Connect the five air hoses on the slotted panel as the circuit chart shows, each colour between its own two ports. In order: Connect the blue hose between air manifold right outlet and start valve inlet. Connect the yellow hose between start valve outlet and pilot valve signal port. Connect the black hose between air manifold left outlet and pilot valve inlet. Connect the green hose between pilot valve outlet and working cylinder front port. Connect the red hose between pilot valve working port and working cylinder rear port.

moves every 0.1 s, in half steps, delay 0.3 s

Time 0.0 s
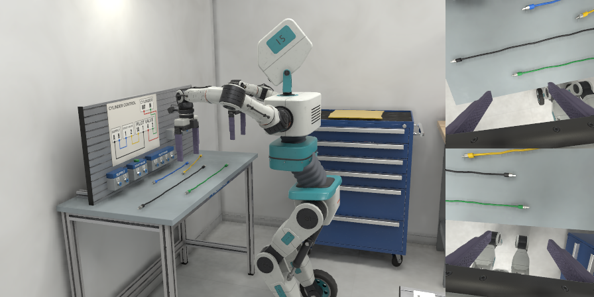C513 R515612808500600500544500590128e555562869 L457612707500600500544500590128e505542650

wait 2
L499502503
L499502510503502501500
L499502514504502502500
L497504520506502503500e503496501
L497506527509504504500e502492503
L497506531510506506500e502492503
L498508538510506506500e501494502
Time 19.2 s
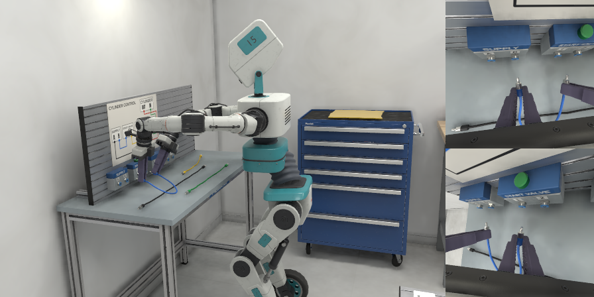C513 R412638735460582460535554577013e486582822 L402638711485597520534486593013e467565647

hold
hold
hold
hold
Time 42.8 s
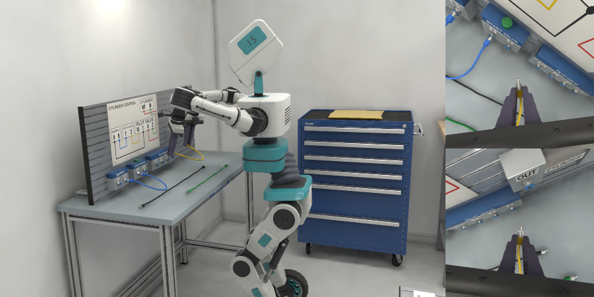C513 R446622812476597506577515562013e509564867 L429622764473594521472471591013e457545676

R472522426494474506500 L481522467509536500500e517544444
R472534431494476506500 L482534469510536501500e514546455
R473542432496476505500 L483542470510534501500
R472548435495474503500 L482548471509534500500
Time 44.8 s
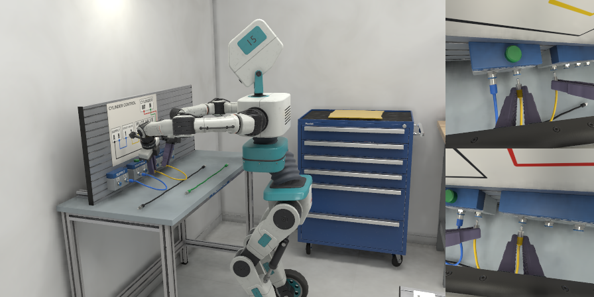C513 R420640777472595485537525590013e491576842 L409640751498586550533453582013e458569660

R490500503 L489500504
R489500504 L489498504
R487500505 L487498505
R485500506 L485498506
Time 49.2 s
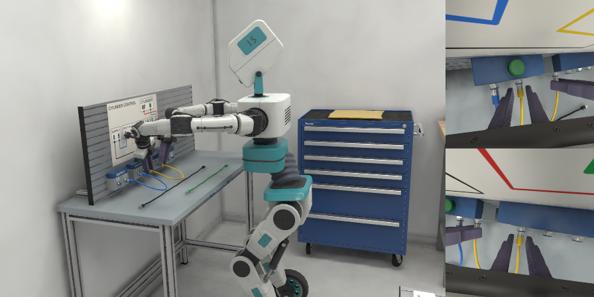C513 R416640779474595483536526590028e490577839 L405640753501587549533453582028e455570665

hold
R501498502 L501498497
R507482505500502500500 L502482487500498500500
R516468507500506500500 L505466476498494501500
R530472508502518499500 L513460463494484501500
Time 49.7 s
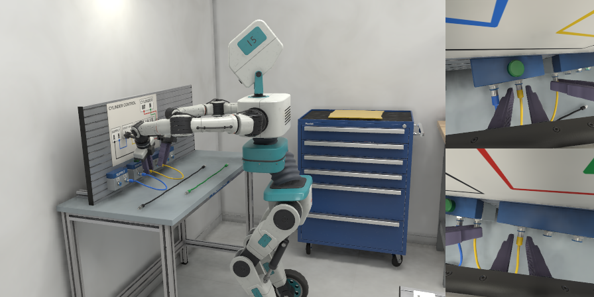C513 R416640779474595483536526590028e490577839 L404640753501587549533453582028e455570666

R542488509505528497500 L520462454492474502500
R546498508505532497500 L524468449491468500500
R544500509505534497500 L524474449491466500500
R542502513504534495500 L520482450489466501500e534476462
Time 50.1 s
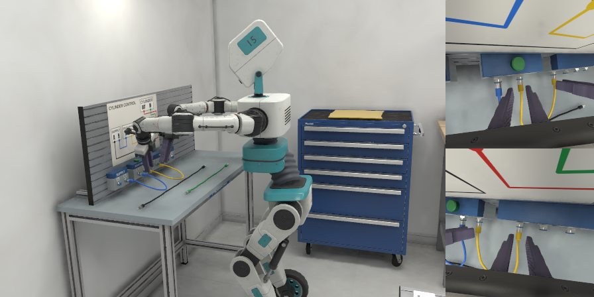C513 R418635780474595484540526588028e491574842 L405635749499587548530454584028e458566660

R541502516504534495503 L513488446488468500503e529480470
R539504520504534495500 L510496444489468497500e525488475
R536504523504532495500 L508502440489466497500
R535504526503530494500 L504508438489466497500
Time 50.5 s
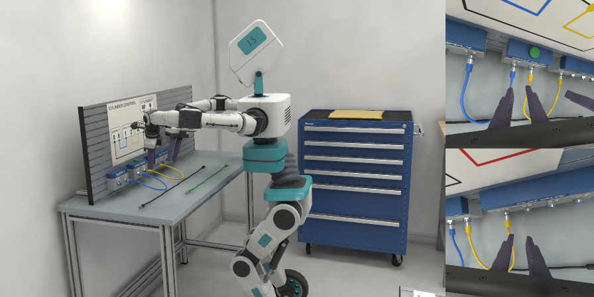C513 R429634782473596496563521574028e492571845 L410628737484591539506462592028e465561650

R534504527503530494500 L502510439489466497500
R534506527503532494500 L499512438489466497500
R532506528503532494500 L499514436491468496500
R532504528502530496500 L499516438491468496500
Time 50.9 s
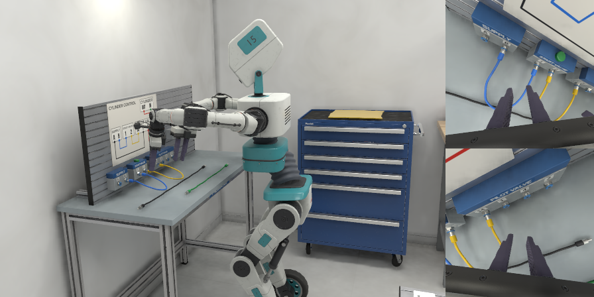C513 R438635787476597505581517557031e494570847 L412628723477594527482469593031e471560644

R532504528502530496500 L499514438490466494500
R532506528502532495500 L499514438490466494500
R532506528502532495500 L499514436492466493500e509500492
R532506528502530495500 L499514436492468493500e505498497
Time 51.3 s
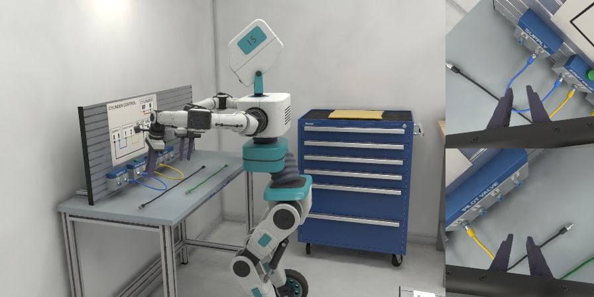C513 R445636793482598512592513536031e495569850 L411631710474596514458476587031e474561641

R533504530501530493503 L497514437492468493503e503498498
R532504528501532493500 L499516436492466493500
R532506528502532495500 L499514438493466492500
R534506527502530495500 L499514438493466492500
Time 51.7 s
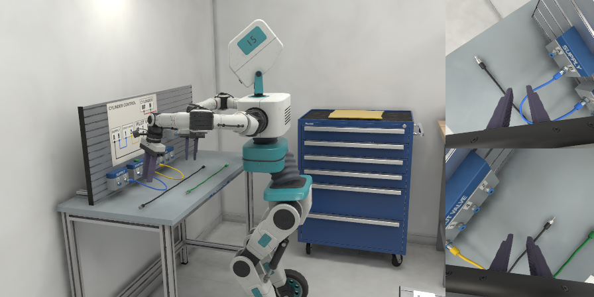C513 R452637798488598516598510516031e497570853 L411633697476597502438483576031e476561639

R535508529501530493500 L499516438493466492500
R532514528499532494500 L499522438495468491500
R529522527499532494500 L500530440495470491500
R523528521500526496500 L500532452496476493500e496518500
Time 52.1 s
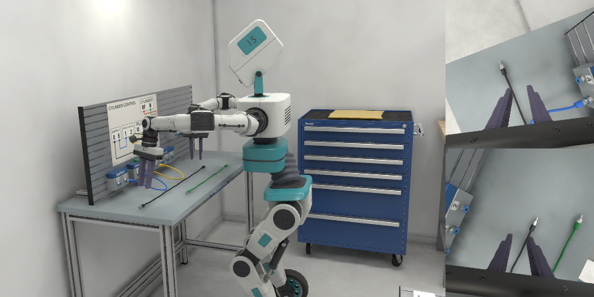C513 R460638805497598518599505489034e500571858 L410637682484598490417492556034e476562638

R517530513500518496500 L499530466497484495500
R508518507499510498500 L499518482499492498500
R502506503
L500500500
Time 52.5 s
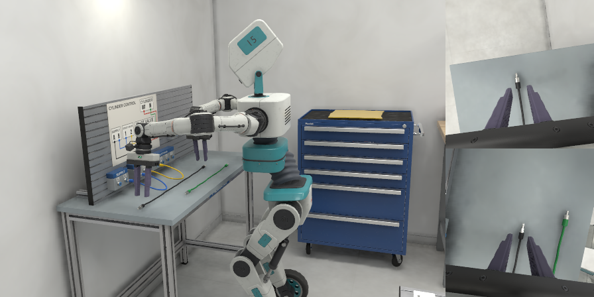C513 R466643810505598517594501466034e503574862 L410643669493599484407499536034e476565638

hold
R500502500 L500504500
R499516498 L498516501500502500500
R499530498 L497530499500504500500
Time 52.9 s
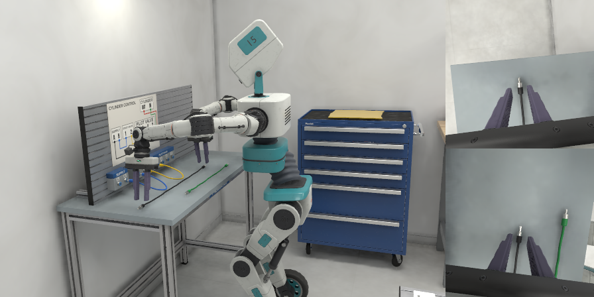C513 R468646811506598516593500462034e504575863 L410645667494599484406500533034e476566638

R500534500e499512498 L497536499500504500500
R500530500e499506498 L500530500
R500516500 L500516500
hold
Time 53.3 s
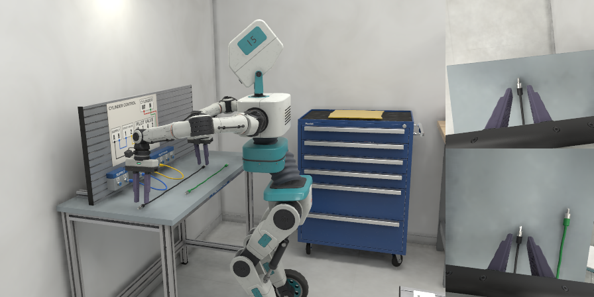C513 R468649811507598516593500462034e504577863 L409649667494599484406500534034e475567638

hold
R500500500500498500466 L501500502500500500466
hold
R500500500500500500500 L500500500
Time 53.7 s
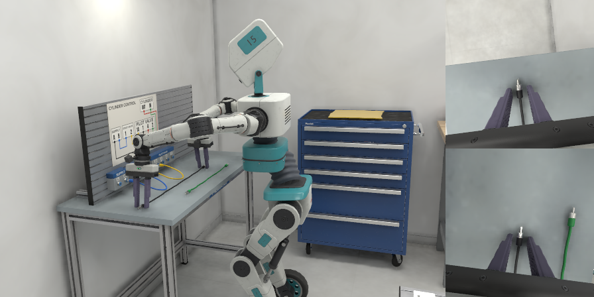C513 R468653811507598516593500462034e504578863 L409653667494598484406500535034e474567639

hold
hold
hold
hold
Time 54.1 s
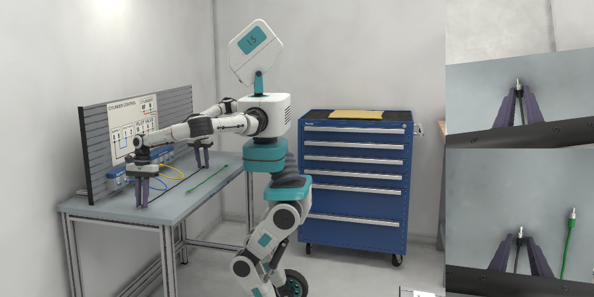C513 R468653811507598516593500463034e504578863 L409653667494598484406500535019e474568639

hold
R497484495500492500500 L500482504500510500500
R495466491500480500500 L503466510498520501500
R494452485500472500500 L503454514498528501500
R490448483502468499500 L503448517500534500500
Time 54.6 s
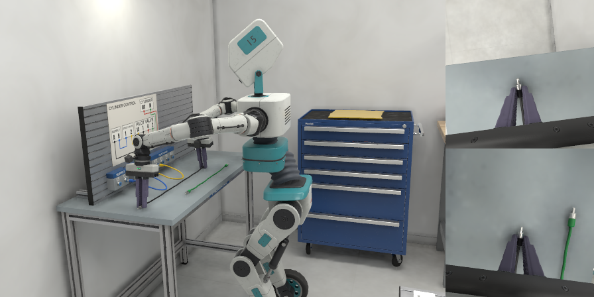C513 R467653811507598516593500463013e504578863 L409653667494598484406500535013e474568639

R486454483502464499500 L499452519500536500500
R480462481500464500500 L496464521499536498500
R476470482500464500500 L492472523499536498500
R474476478500464500500 L490476524500536500500
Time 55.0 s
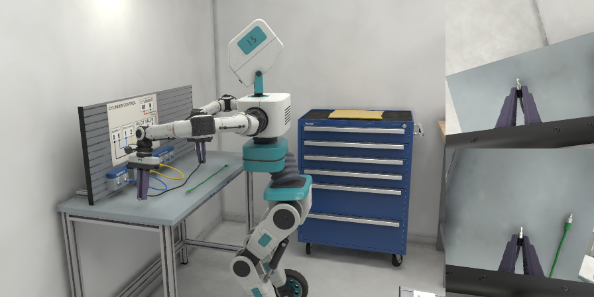C513 R466644808503598518598500482013e502573861 L410644670490598485416500553013e477566637

R474482478501464502500 L490480524500536500500
R471486477501464502500 L489484525498536501500
R469490478500464500500 L488490527498536501500
R468492477500464500500 L488492527501538502500
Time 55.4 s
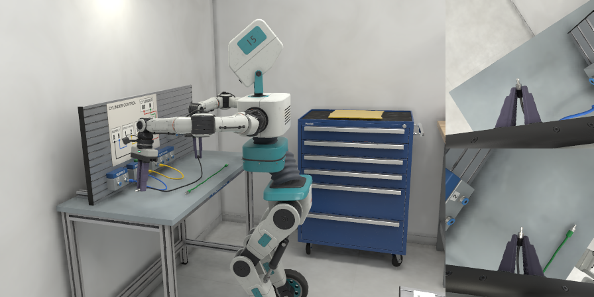C513 R461636804499598518600500510013e499569857 L408637675486598488434500575013e477565637

R468494477501464502500 L488494527501538502500e493488508
R470496476501464502500 L488496527500536500500e493488508
R468498477501464502500 L486498528500536500500
R467500475500464500500 L488502527500536500500
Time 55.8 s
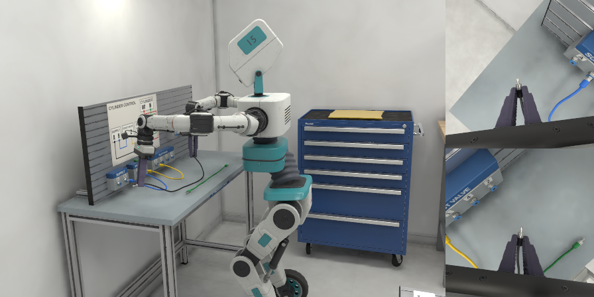C513 R454634799493598518593500537013e497568852 L406634681483598492458500591013e476564638

R468502477500464500500 L488502527501536502500
R468504477501466502500 L488504527501536502500
R470506476499464503500 L488508527501536502500
R471510477499464503500 L487510526501536502500
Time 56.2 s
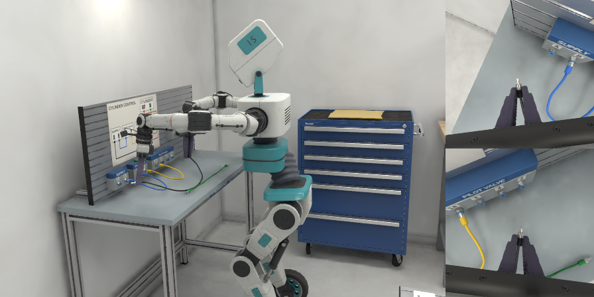C513 R447633794489598516579499561013e494568848 L403634687481598497485500599013e473562641

R468514479500464500500 L485514527501536502500
R463518484500466500500 L481518527500536500500
R458518494501472502500 L468518525498528501500
R455516505499480503500 L460516523499520503500
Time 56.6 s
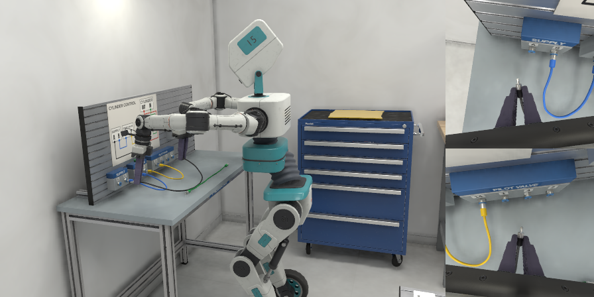C513 R440635789484598512559500581013e492569844 L401635693480598503513500599013e471563643

R456512511498488501500 L458512519501512502500
R461508513500494500500 L462508514501506502500
R477504508501498502500 L480504509
L494500501e495492507
